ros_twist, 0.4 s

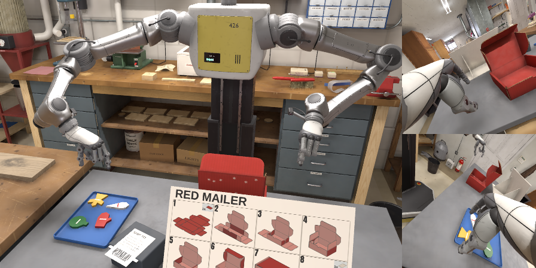R 558 -360 963, 0 1 -100, -3 100 1, 59, tips 10 -1 134, 16 102 136, 7 47 80, -11 43 71. L 395 335 995, 42 -15 -89, -91 -7 -42, 34, tips 13 -16 134, 16 -86 136, 7 -47 81, -11 -44 72. Base. Camera 1429 289 1568, -86 -26 -43, -28 96 -1

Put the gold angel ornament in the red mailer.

right_twist: {linear: {x: 0.064, y: 0.048, z: -0.081}, angular: {x: -0.01, y: -0.01, z: 0.00}}
right_gripper: {position: 0.039}
right_thumb: {thumb_x: 0.006, thumb_y: 0.031, thumb_z: -0.015}
right_index: {index_x: 0.000, index_y: -0.024, index_z: -0.015}
right_middle: {middle_x: 0.000, middle_y: 0.000, middle_z: 0.000}
right_ring: {ring_x: 0.000, ring_y: 0.000, ring_z: 0.000}
left_twist: {linear: {x: -0.001, y: 0.000, z: 0.000}, angular: {x: 0.00, y: 0.00, z: 0.00}}
left_gripper: {position: 0.034}
left_thumb: {thumb_x: 0.000, thumb_y: 0.000, thumb_z: 0.000}
left_index: {index_x: 0.000, index_y: 0.000, index_z: 0.000}
left_middle: {middle_x: 0.000, middle_y: 0.000, middle_z: 0.000}
left_ring: {ring_x: 0.000, ring_y: 0.000, ring_z: 0.000}
cmd_vel: {linear: {x: 0.000, y: 0.000}, angular: {z: 0.000}}
